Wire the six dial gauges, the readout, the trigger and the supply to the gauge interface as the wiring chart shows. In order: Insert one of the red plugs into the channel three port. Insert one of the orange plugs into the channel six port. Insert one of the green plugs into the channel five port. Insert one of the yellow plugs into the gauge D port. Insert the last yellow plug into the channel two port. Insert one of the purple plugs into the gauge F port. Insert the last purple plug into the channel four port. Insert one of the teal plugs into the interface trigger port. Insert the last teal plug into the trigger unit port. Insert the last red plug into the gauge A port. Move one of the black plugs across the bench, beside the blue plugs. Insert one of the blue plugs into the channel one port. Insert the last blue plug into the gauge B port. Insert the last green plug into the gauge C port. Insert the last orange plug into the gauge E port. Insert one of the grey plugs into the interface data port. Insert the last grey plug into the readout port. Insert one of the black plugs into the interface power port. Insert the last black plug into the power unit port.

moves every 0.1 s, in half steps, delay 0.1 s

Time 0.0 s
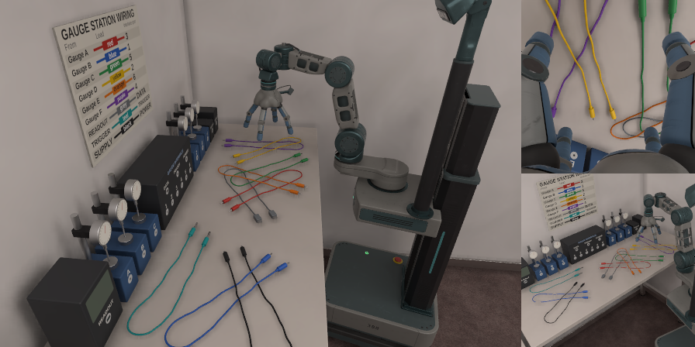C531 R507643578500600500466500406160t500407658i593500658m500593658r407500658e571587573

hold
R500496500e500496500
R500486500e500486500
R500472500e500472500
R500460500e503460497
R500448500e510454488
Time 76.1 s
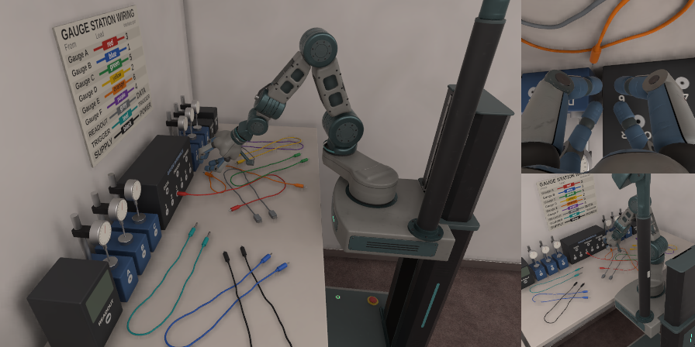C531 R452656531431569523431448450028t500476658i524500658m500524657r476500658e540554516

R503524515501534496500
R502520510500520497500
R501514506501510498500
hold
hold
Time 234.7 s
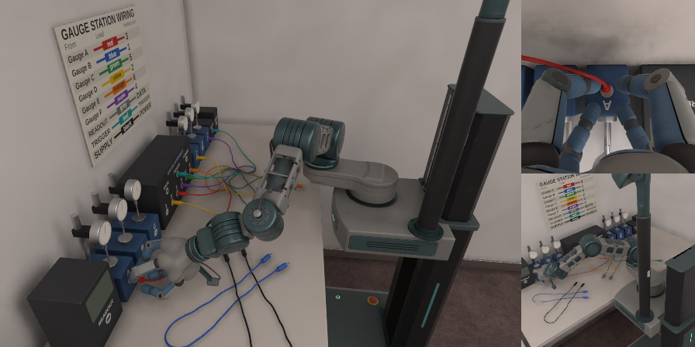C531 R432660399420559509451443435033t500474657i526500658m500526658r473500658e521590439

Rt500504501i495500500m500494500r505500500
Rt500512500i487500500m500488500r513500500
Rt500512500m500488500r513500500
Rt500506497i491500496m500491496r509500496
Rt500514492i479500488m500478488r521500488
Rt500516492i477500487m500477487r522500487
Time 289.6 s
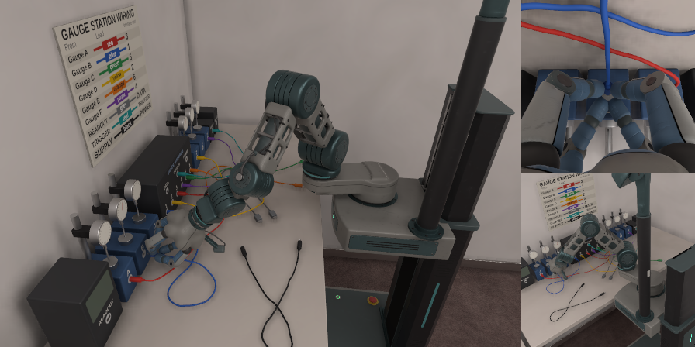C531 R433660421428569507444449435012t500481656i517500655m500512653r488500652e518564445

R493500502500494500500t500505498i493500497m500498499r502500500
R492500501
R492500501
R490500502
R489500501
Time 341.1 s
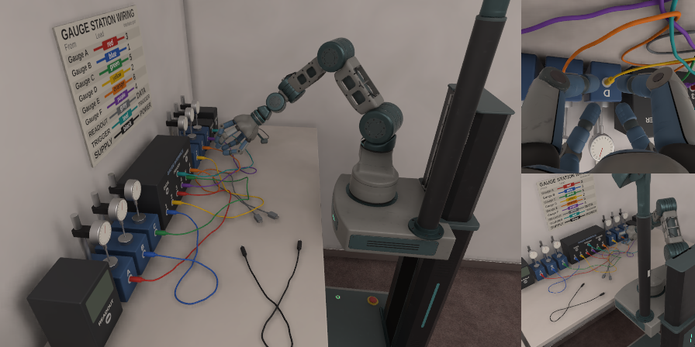C531 R464654554423560479477444420036t500472657i528500657m500528657r472500657e560566548

R542500390500426497500
R542502387500426497500
R542502387500426497500e466522503
R542502387501426498500e456524497
R542500387501426498500e446520489
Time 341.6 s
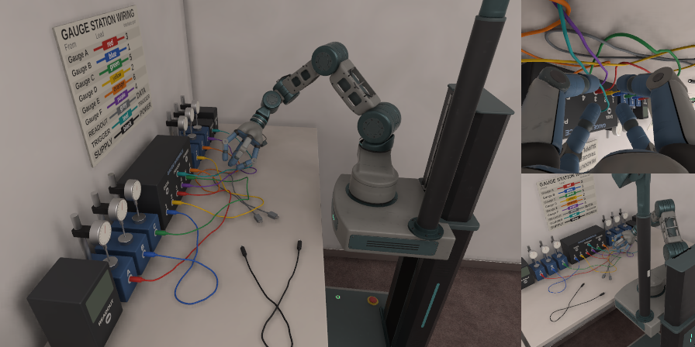C531 R478654521457563435535445424036t500472657i528500657m500528657r472500657e554571550

R540500385501428498500e438516480
R542502384501428498500e433516471
R542504384501426498500e428518461
R540508385503428497500
R539516387503430500500
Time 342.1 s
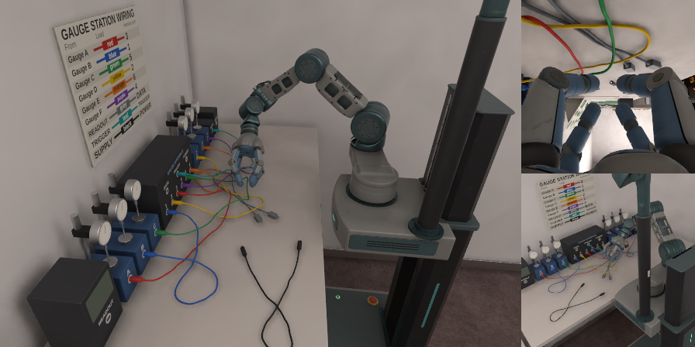C531 R489654493500564423571446455036t500472657i528500657m500528657r472500657e541574544

R536522397503438500500
R529528421503452500500
R519526448500468500500
R509520476500484500500
R502512494
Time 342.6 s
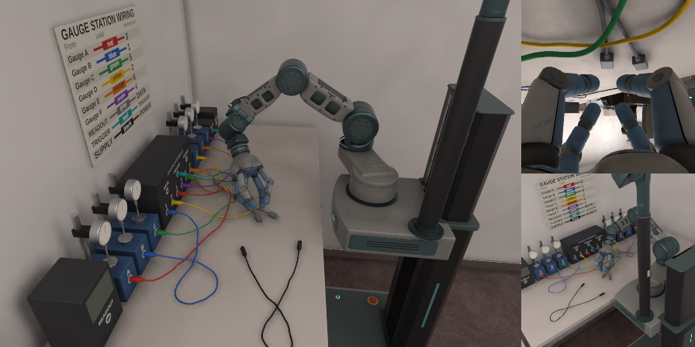C531 R498661472534566432584446490036t500472657i528500657m500528657r472500657e523580529

R501506498
hold
hold
hold
R499510502
R497520500
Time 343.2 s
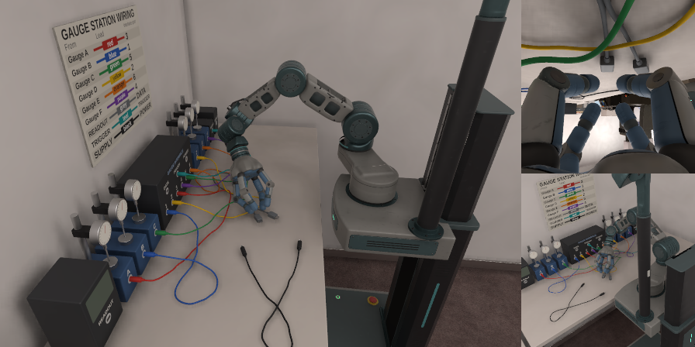C531 R498662472534566432584447490036t500472657i528500657m500528657r472500657e523581529

R497530500
R497532500
R500526500
R500514500500500500500
Ri501500501
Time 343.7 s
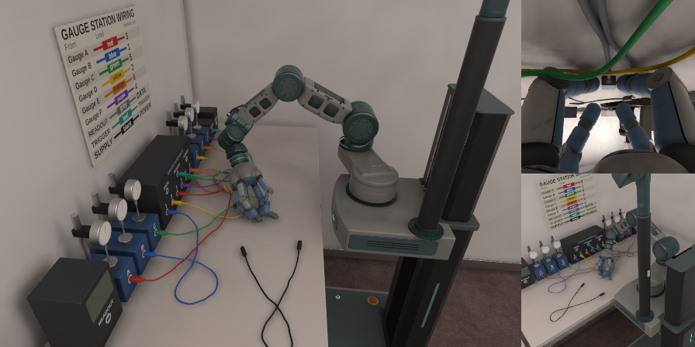C531 R497668472534565432584446490035t500473657i527500657m500528657r472500657e521584529

R500506500t500498501
R500506500500500500500
Rt500497502i503500502
Rt500503501m500494500r505500500
Rt500502501i503500501m500488500r511500500
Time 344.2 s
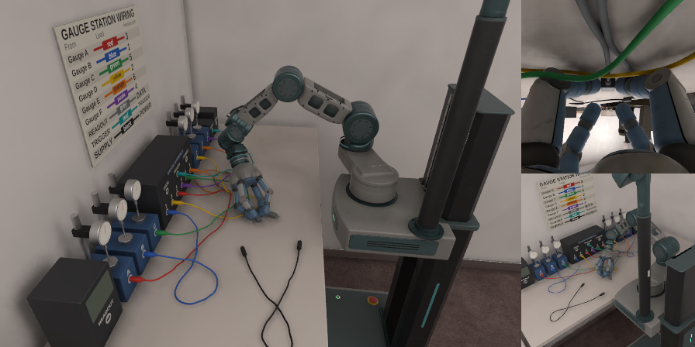C531 R497668472533565432584447490034t500475657i525500657m500528657r472500657e521584529

Rt500497501m500488500r511500500
Rm500489500r511500500
Rt500510496i487500495m500489493r511500494
Rt500519491i473500487m500478484r522500485
Rt500526486i464500478m500471476r529500477
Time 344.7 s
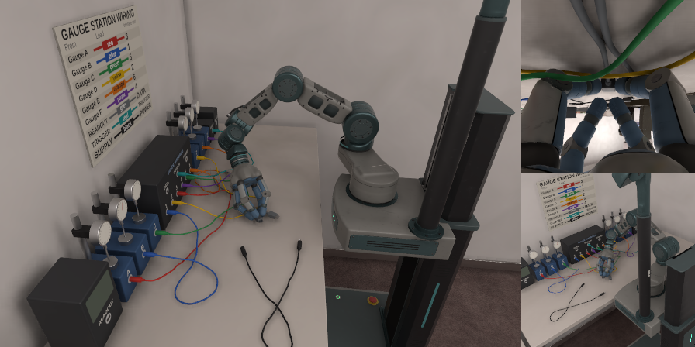C531 R497669472533565432584447490017t500477656i524500656m500513657r486500657e521584529

Rm500476481r524500481
Rt500522488i469500481m500480485r520500485
Rt500516493i477500488m500488492r512500492
Rt500510496i485500493m500495497r505500497
Rr505500497
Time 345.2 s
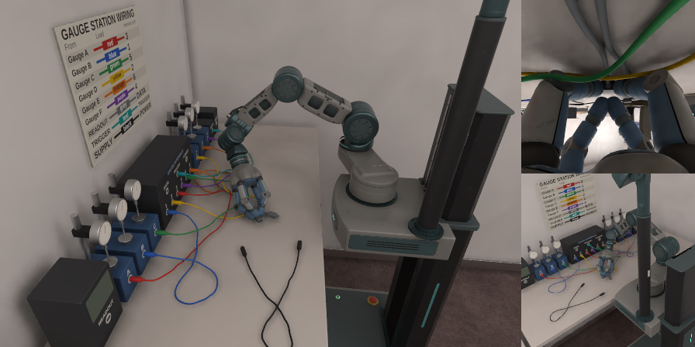C531 R497669472534565432584447490010t500479656i522500656m500509652r490500653e521585529

R500498500t500513494i481500491m500491495r509500495
R500496500t500516492i477500488m500487492r513500492
R500486500t500515493i478500489m500488493r512500493
R500474500500502500500t500511496i484500493m500494497r506500497
R493458505500510500500
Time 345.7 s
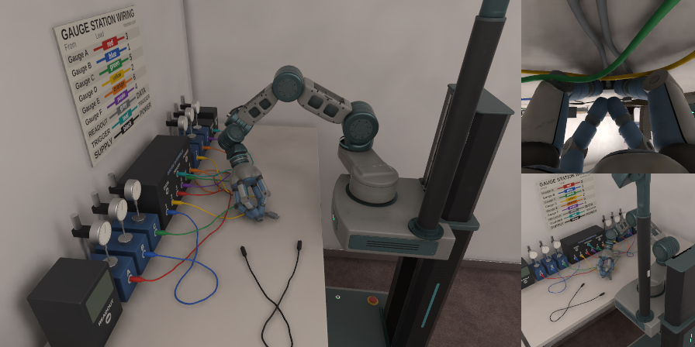C531 R497667472534565432584447490010t500479656i522500656m500509652r490500653e521584529

R485446511500522500500t500511495r506500496
R472440521500542500500i483500492m500493496r507500496
R462438523498558499500
R453446519498566499500t500512494i480500491m500491495r509500495
R448454509500570500500t500511495i482500492m500493496r507500496
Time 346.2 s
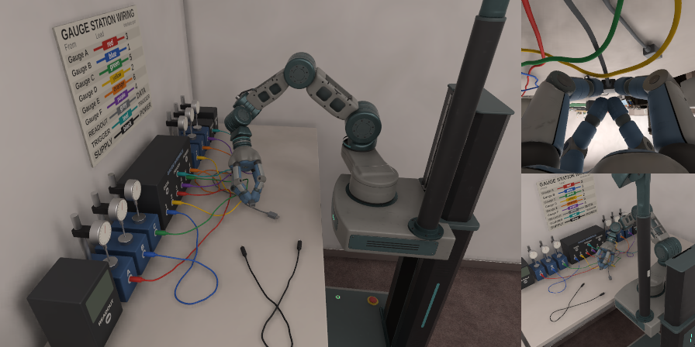C531 R490652476508565425575446462010t500480657i523500657m500509653r489500653e536570533

R448464501500572500500t500513494i479500490m500490494r510500494e579458483
R447470495500572500500t500516492i475500486m500486491r514500491
R447474492502572501500t500518491i471500484m500483489r517500489
R446478489502572501500t500520489i468500481m500480486r520500486
R452486486502574501500t500522488i465500478m500478484r523500484
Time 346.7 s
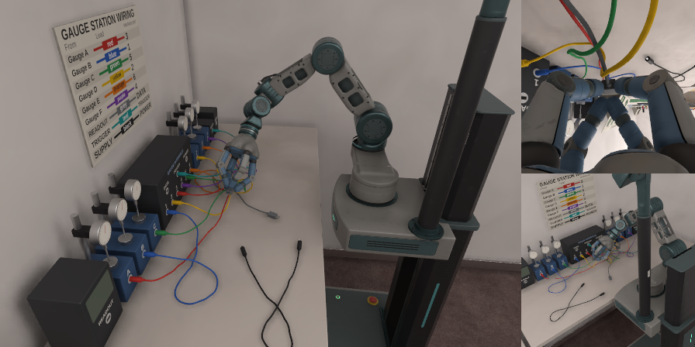C531 R475644476466566433541446426009t500480656i523500657m500508652r490500653e552561527

R456494484502574501500t500523486i464500476m500477482r524500482
R458502481502572501500t500522487
R457506480503572500500
R453508482501574498500
R444504482500574500500e452514424
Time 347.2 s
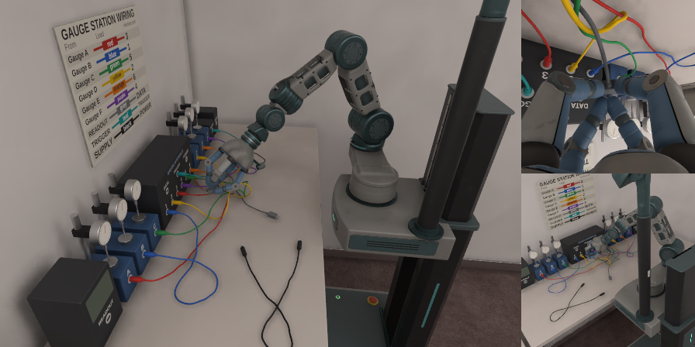C531 R462643473432566468487446417007t500481656i523500657m500508652r490500652e560555513

R431504487501566498500
R420504491500556497500
R426504498500540497500
R441502503500524500500
R461502504500512500500t500519490i466501479m500480486r521500486
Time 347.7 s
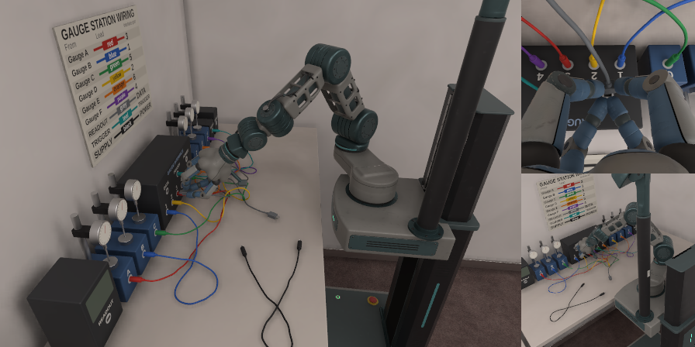C531 R444644472427568506445446436007t500481656i523500657m500508652r490500652e544562497

R479502501t500517491i469501481m500483488r518500488
R490500500t500514493i472501485m500486491r515500491
Rt500509496i481501490m500494496r507500496
Rt500508497i481501491m500495497r506500497
Ri481501490
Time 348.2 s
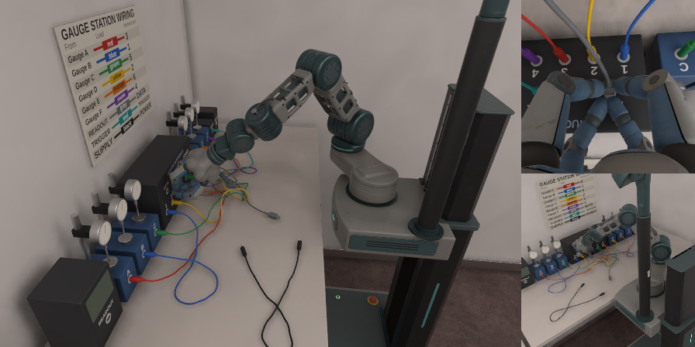C531 R439644472427568510442446439008t500481656i524500657m500508652r490500653e539564494

Rt500509496i480501490r507500496
Ri481501491
Ri481501491
Ri481501491
Ri481501491
R499498502499500502500i481502491
R496498502496502502500i481502491
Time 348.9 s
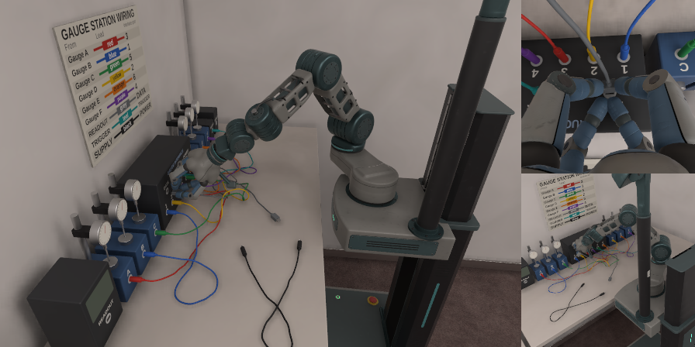C531 R438644472427568510442446439010t500480657i524500657m500509653r489500653e539564495

R495498503492504501500i481502491
R495500503490504502500i481502491
R493500502492502504500i481502491
R492500501i481502491
R490500502i481502491
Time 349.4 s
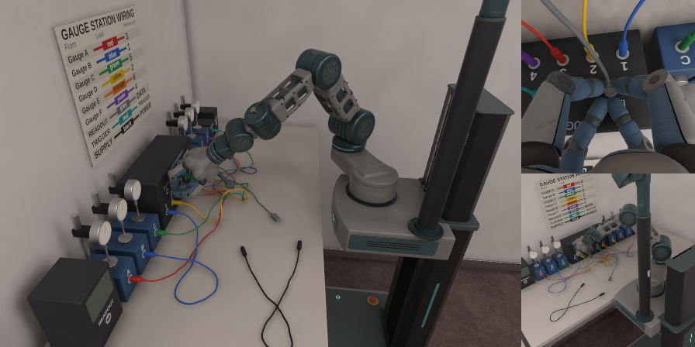C531 R437644473426567507442441444010t500480657i524500657m500509653r489500653e538564496

R490500502i481502491
R490500502t500512494i477502488m500490494r511500493
Rt500515492i473502485m500486491r514500491
Rt500517491i470502482m500483489r517500488
Rt500519490i467502479m500481486r520500486
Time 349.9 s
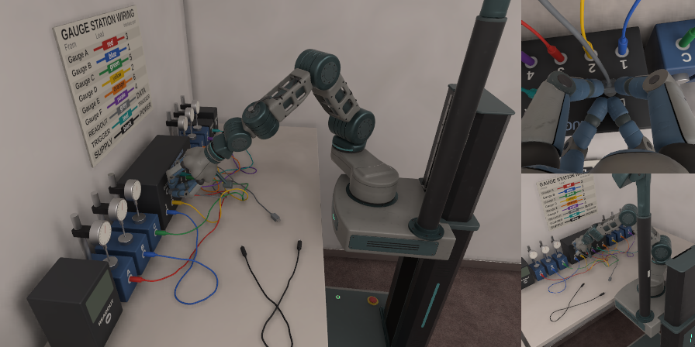C531 R436644473426567507442441444008t500481656i523500657m500508652r490500653e538564496

Rt500520489i464502477m500478484r523500484
Rt500521488i463502476m500477483r524500483
Ri463502475
R493502502i463502475
R490502502i463502475
Ri463502475
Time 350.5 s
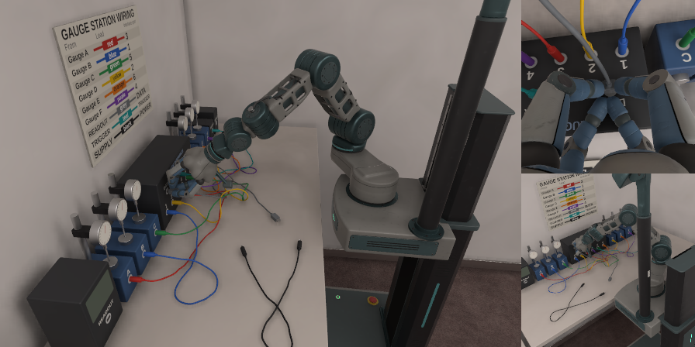C531 R436644473426567507442441444007t500481656i523500657m500508652r490500652e538564496

R490500502i463502475
R490500502i463502475
Ri463502475
Ri463502475
Ri463502475
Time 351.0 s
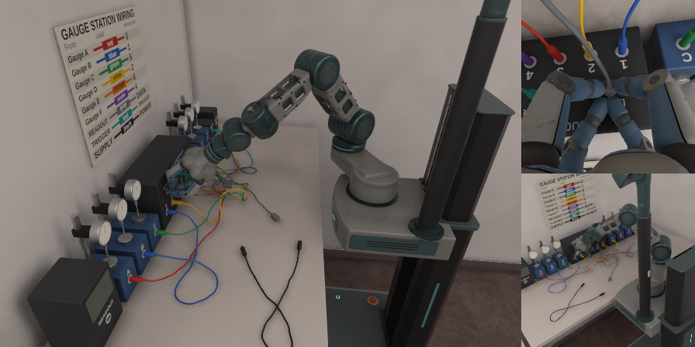C531 R436644473426567507441442444007t500481656i523500657m500508652r490500652e537564496

R492502504500500503500i463502475
R492502504502502510500i463502475
R492502504503502513500i463502475
R489502504501502511500i463503475
Ri463503475
R485500506i463503475
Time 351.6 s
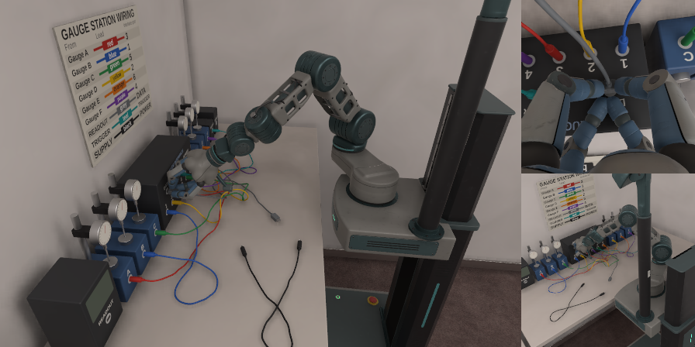C531 R436645473422563508445439444007t500481656i523500657m500508652r490500652e538565495

R482500506i463503475
R478500505t501520489i463503475
R478502505t501520489i462503475
R478502505t500522487i464500477
hold
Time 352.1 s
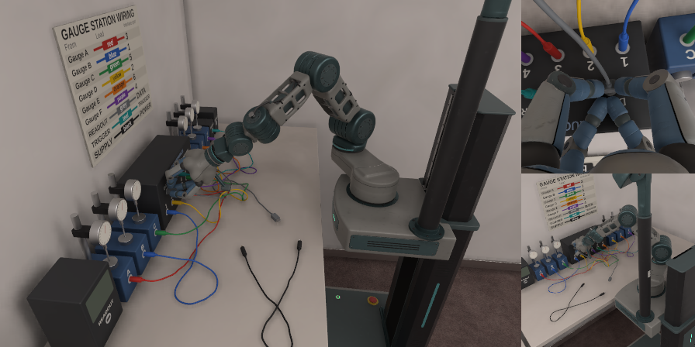C531 R434644473423563508445439444007t500481656i523500657m500508652r490500652e537565495

R478502505
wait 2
R481502505t500512494i478500489m500487491r514500491
R486502504t500501499i498500499m500499499r501500499
R493500502t500498500i502500500m500502500r498500500
R500500500t500497500i503500500m500503500r496500500
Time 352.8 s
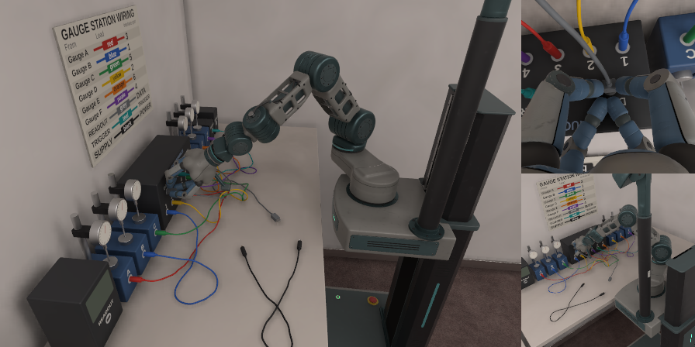C531 R434644474422563508445438444011t500480656i526500657m500510652r489500653e537565495

R508496499t500496500i503500500m500503500r496500500
R517492498502500501500
R527482499502498501500i501500499
R538474501500494500500t500500501m500504500r496500500
R556476502500482500500t500499501i498500500m500510503r492500503
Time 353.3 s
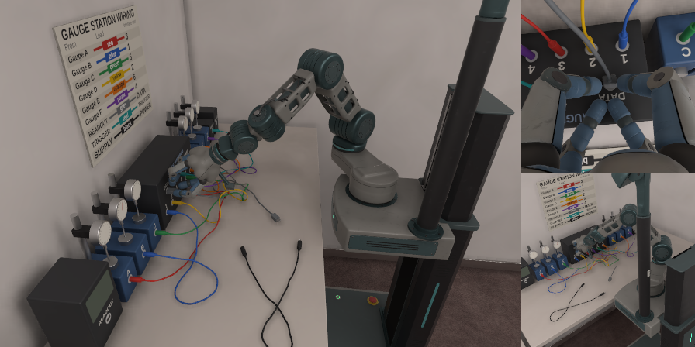C531 R438641473422562507446438443018t500476656i529500657m500513652r485500653e540564495

R571486502501468498500t500498501i499500501m500512504r491500504
R581502502503450497500t500497501m500510504r492500504
R587514502503438497500m500507503r494500503
R588520503503432497500r496500501
R587522502501430498500e540492559
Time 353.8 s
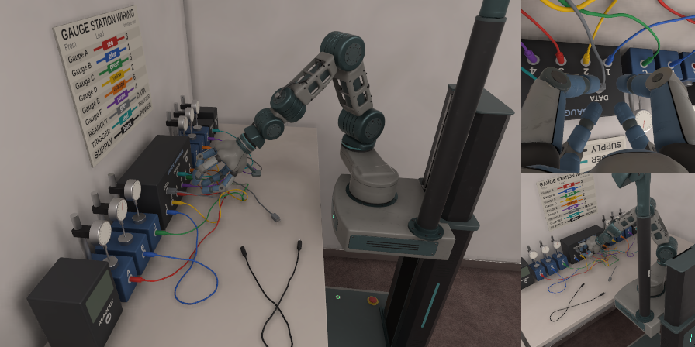C531 R459641473425563478472440425033t500473657i528500657m500526657r474500657e556555508

R580522501501428498500
R574520504503428500500m500501500
R567520504502428501500
R566520502500428500500
R566520502500428500500
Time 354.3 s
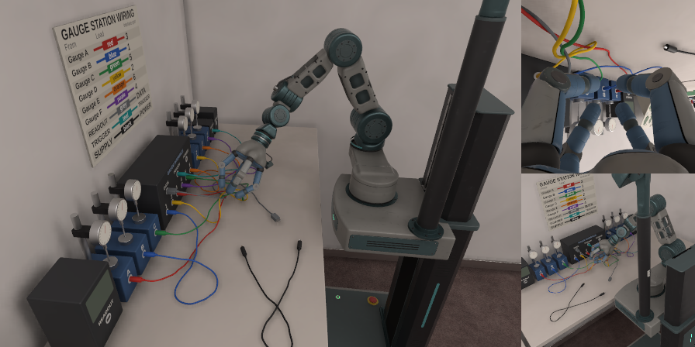C531 R480647473452564440522443421035t500473657i528500658m500527657r473500657e559555522

R566522502502428501500
R566522502502428501500
R563522503502428501500
R556522502502428501500
R550524502502428501500e435540506
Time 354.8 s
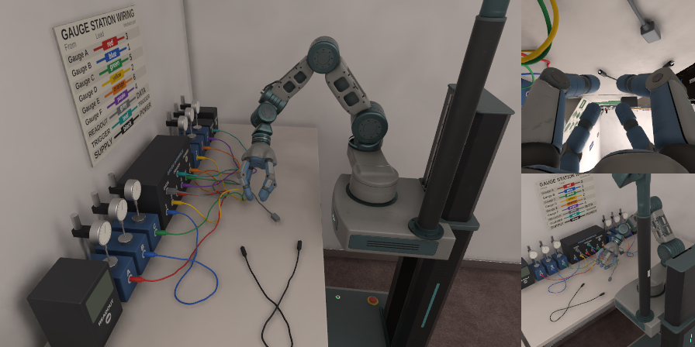C531 R499653473501565424570445454035t500473657i528500658m500527657r473500657e544564530

R546524501499430502500e435544500
R540524502499434502500e435542493
R532526503502446501500
R523528501502460501500
R513524500500478500500
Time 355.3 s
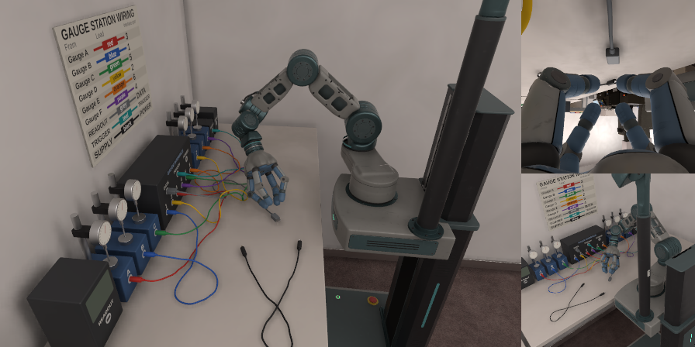C531 R510659474537566435585447495035t500473657i528500658m500527657r473500657e530573529

R506516499500490500500
R502508501
hold
R500500500
hold
R500502500
R500510500
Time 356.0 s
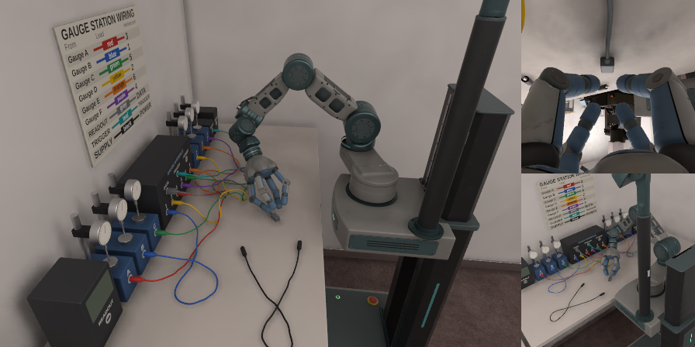C531 R511661474540566436585447499035t500473657i528500658m500527657r473500657e529574528

R500520497
R500530497
R500532497
R500524500
R500514500
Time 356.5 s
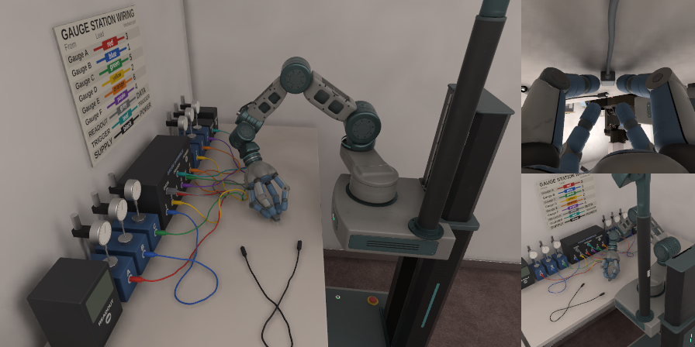C531 R511667473541566436585447499035t500473657i528500658m500527657r473500657e527578528

hold
Rt500498501i503500501
Rt500497501
Rt500496501i504500501
Rt500497501i503500501m500494500r505500500
Rm500488500r512500500
Rm500488500
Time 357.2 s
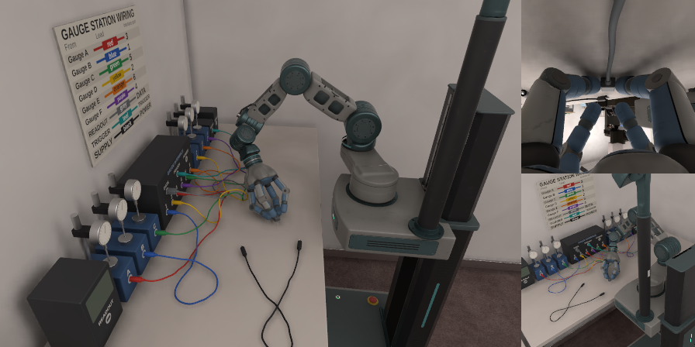C531 R511668473540566436585447499029t500475656i525500656m500523658r477500657e526578528

Rt500498501i502500501r509500500
Rt500507497i488500495m500490493r509500493
Rt500516493i475500487m500479485r521500485
Rt500522488i466500479m500472477r528500477
Rt500515492i476500486m500484488r516500488
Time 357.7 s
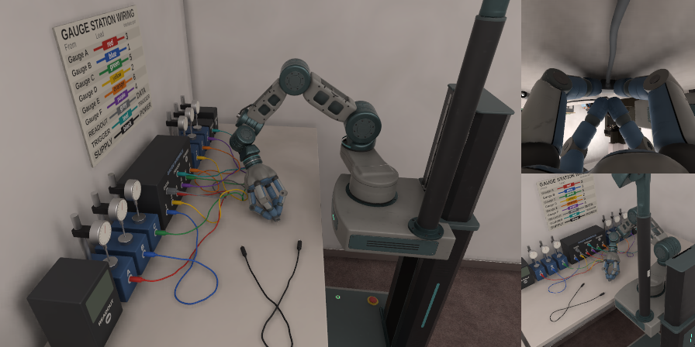C531 R511669473540566436585447499011t500478655i521500655m500509652r491500651e526578528

Rt500509496i485500492m500493495r507500496
Rt500506498i489500495m500497498r502500498
Rr503500498
hold
hold
R498496499
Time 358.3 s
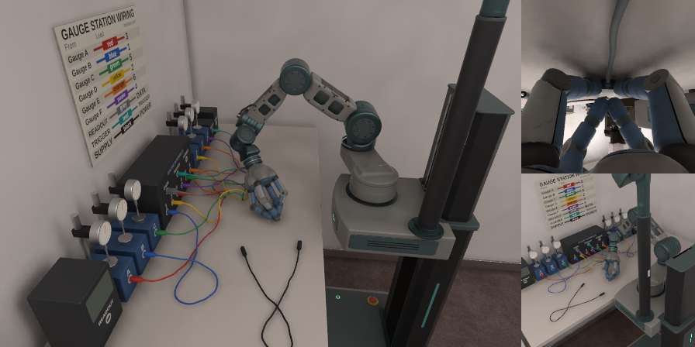C531 R511669473540566436585447499013t500477655i522500655m500510652r489500652e526578528

R498486499
R498478499498502499500
R494470495498510499500
R485466490500522500500
R474470481500540500500
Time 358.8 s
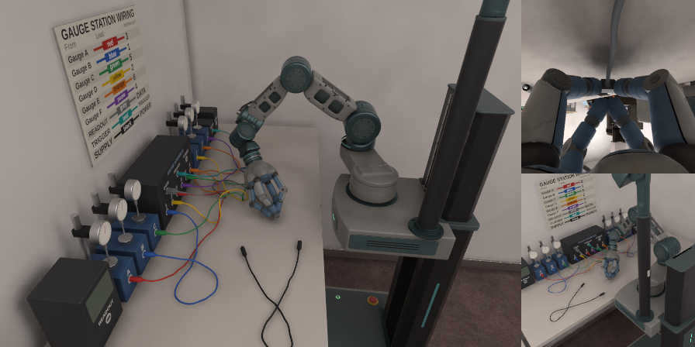C531 R509664472537565434584446494013t500477656i522500655m500510652r489500652e529574528

R465478473500554500500
R456484469500564500500t500508496i486500493m500494496r506500496
R451488462500568500500t500511495i482500491m500490494r510500495
R449490452500564500500t500513493i479500488m500487491r513500492
R448490441500554500500t500515492i476499486m500484490r516500490
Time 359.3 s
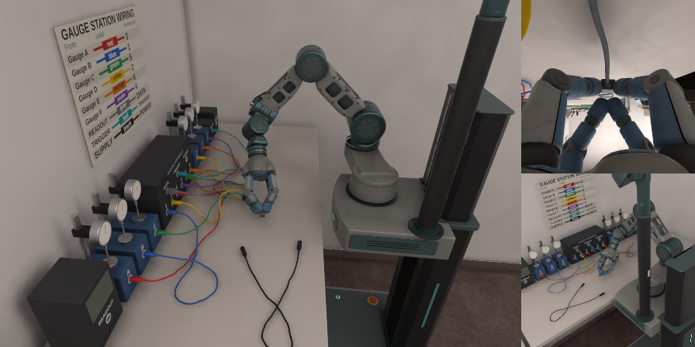C531 R499659465504566425572446457013t500477655i522500655m500510652r490500651e539567526

R443492424502542501500t500518490i473499483m500481487r518500487e516486449
R439494411502532501500t500519490i470499481m500479485r521500485
R437494404499526502500
R437494401499522502500
R442496400502518501500i470499481
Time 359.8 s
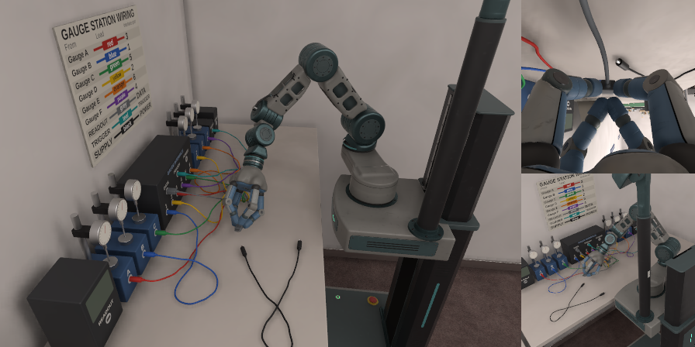C531 R483657445477566428552446434011t500478655i521500655m500508651r491500651e540564513

R450496401502514501500
R456498406
R463502410
R466504412
R469502412499502502500e474526447
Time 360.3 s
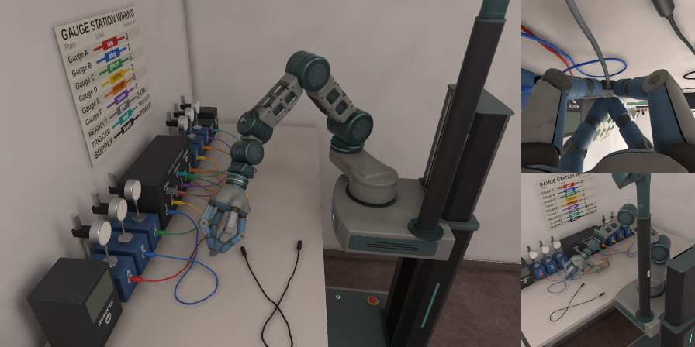C531 R470656420470566431546446429011t500478655i521500655m500508651r491500651e531567498

R469502412
R471502413
R472504417
R475504427
R484502448
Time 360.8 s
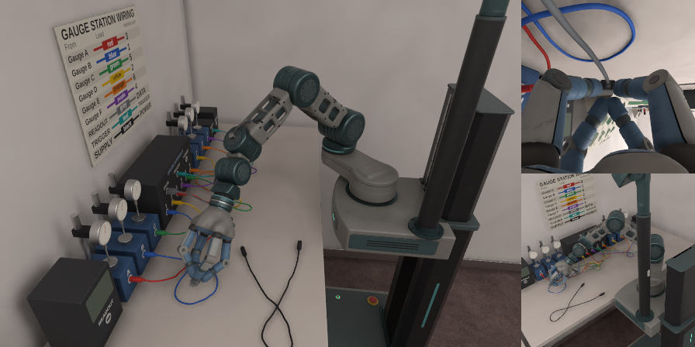C531 R462657397470566431545446429011t500478655i521500655m500508651r491500651e523573484

R488500467t500517492i473499484m500482488r518500488
Rt500514493i477499486m500485490r515500490
R498498496t500509496i485499492m500493496r507500496
Rt500506497i489499495m500497498r503500498
Ri489499495r503500498
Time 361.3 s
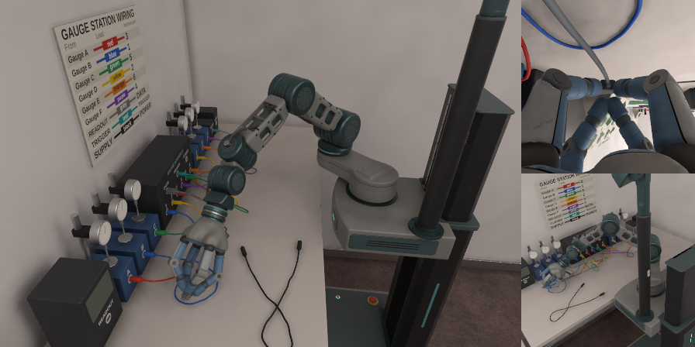C531 R459657389469565431545446429012t500478655i521500655m500509651r490500651e520576478

Ri489499495
Ri489499495
Ri488498495
Ri488498495
Ri488498495
Ri488498495
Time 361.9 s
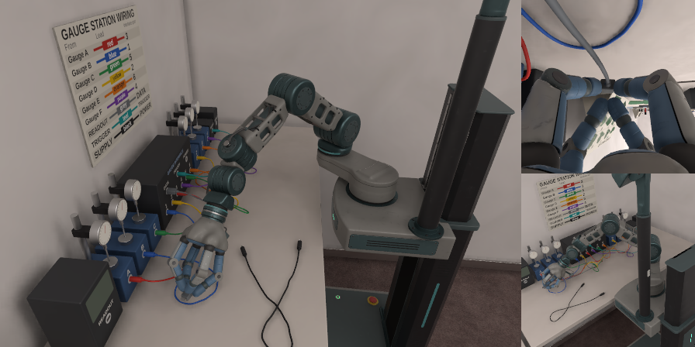C531 R459657389469565431545446429014t500477655i522500655m500510652r489500652e520576478

Ri488498495
Ri488498494
Ri488498494
Ri488498494
R498500493500502500500i488498495
R494502485500504500500i488498495
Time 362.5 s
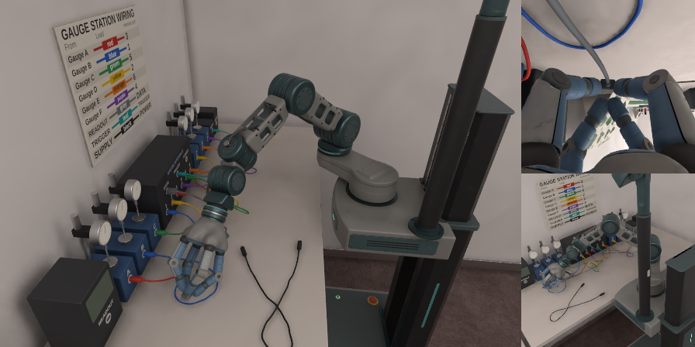C531 R459657389469565431545446429014t500477655i521500655m500510652r489500652e520576478

R487502469502508501500i488498495
R480502449502512501500i488498494
R474502431500514500500t500508497i486498493m500494497r506500497
R469504425500518500500t500511495i482498490m500490494r510500494
R468504426500522500500t500513494i479498488m500487492r513500492
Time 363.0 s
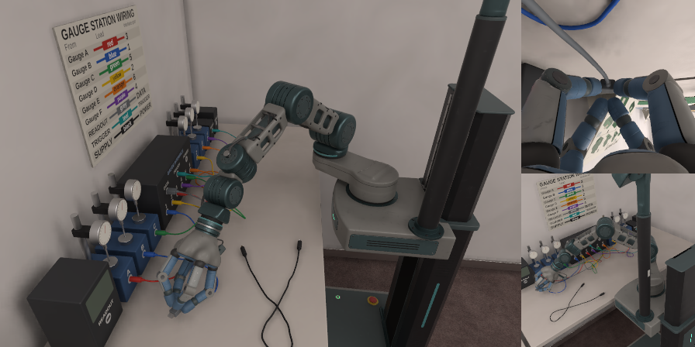C531 R454658377463566435538447425014t500477655i521500655m500510652r489500652e518578469

R471502432499526502500t500516493i476498486m500484490r516500490e498530433
R474502447499536502500t500518491i474498484m500481487r519500487
R477502468500548500500t500520489i471498481m500479484r521500485
R480500486502560501500i471498481
R482502500500570503500i471498481
